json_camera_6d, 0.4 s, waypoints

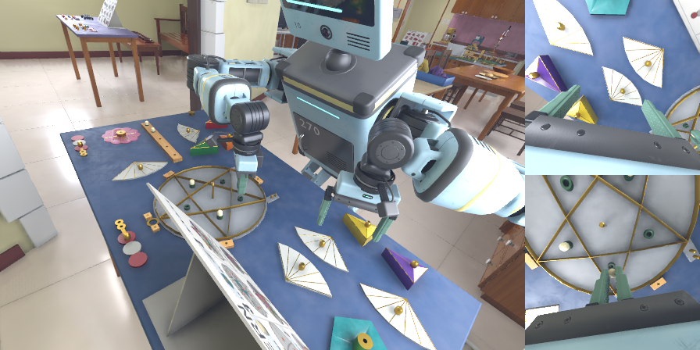R -59 34 707, -14 80 58, -17 -60 78, 13. L 187 113 554, -14 80 58, -95 -27 14, 110. Base. Camera 495, 14 -80 -58
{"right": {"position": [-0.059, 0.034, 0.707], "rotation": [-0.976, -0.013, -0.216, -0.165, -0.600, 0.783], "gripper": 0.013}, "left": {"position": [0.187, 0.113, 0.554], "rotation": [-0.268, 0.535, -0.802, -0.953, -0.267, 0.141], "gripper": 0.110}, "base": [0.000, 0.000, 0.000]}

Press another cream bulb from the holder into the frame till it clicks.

{"right": {"position": [-0.059, 0.046, 0.714], "rotation": [-0.976, -0.005, -0.217, -0.171, -0.602, 0.780], "gripper": 0.000}, "left": {"position": [0.187, 0.113, 0.554], "rotation": [-0.268, 0.535, -0.802, -0.953, -0.267, 0.141], "gripper": 0.110}, "base": [0.000, 0.000, 0.000]}
